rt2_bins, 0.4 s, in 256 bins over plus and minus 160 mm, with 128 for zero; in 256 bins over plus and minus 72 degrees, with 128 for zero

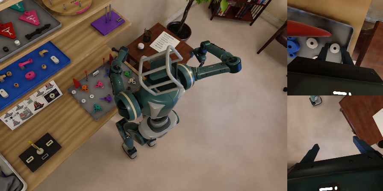R 168 -517 227, 0 0 -100, 99 -17 0, 110. L 576 -56 19, 21 5 -98, 25 -97 0, 40. Base. Camera -341 561 1553, 31 -36 -88, -55 -82 15

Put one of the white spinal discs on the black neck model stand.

0 128 128 128 128 128 128 0 129 128 128 128 128 128 253 128 128 128
